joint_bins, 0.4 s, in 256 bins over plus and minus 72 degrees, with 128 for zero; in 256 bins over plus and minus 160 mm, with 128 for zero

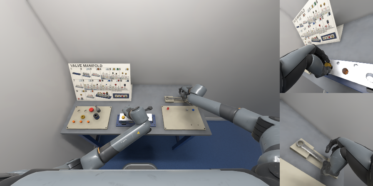R joints 35 56 -66 75 35 -29 53, 638 -350 61, -1 0 -100, 100 0 -1, 16, tips 18 24 107, 26 69 109, 6 44 75, -13 40 66. L joints 6 11 -53 97 -25 -95 94, 451 61 87, 0 0 -100, -75 -66 0, 12, tips 17 -34 122, 25 -62 124, 6 -62 124, -14 -43 56. Torso joints 868. Base. Head 0 52. Camera 126 -1 752, 62 0 -78, 0 -100 0

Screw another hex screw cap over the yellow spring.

128 128 128 128 128 128 128 42 128 128 128 128 128 128 128 128 128 128 128 128 128 128 128 127 128 129 129 0 128 128 128 128 128 128 128 128 128 128 128 128 128 128 128 128 128 128
